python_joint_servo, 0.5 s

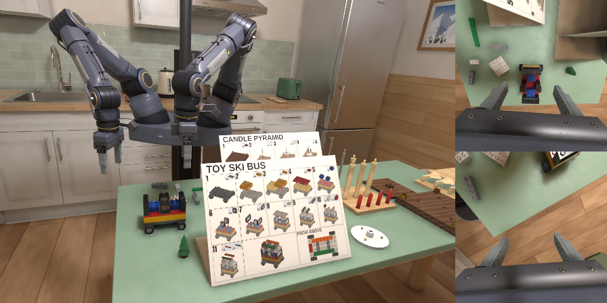R joints 18 45 28 105 -56 50 -37, 459 -186 919, 0 -1 -100, 99 -12 0, 82. L joints -13 49 7 82 -28 58 135, 536 71 987, 1 -1 -100, 98 19 0, 82. Torso joints 595. Base. Camera 1308 158 1298, -94 5 -34, 3 100 6
right.servo_j([0.318, 0.790, 0.481, 1.832, -0.978, 0.878, -0.650])
right.gripper.move(0.082)
left.servo_j([-0.219, 0.861, 0.116, 1.423, -0.495, 1.016, 2.361])
left.gripper.move(0.082)
torso.move(0.595)
base.move(0.000, 0.000, 0.000)

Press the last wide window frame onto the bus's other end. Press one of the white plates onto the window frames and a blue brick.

right.servo_j([-0.084, 0.966, 0.369, 1.811, -0.972, 0.802, 0.073])
left.servo_j([-0.088, 0.534, 0.169, 1.632, -0.472, 1.110, 2.151])
base.move(0.000, 0.000, -0.001)
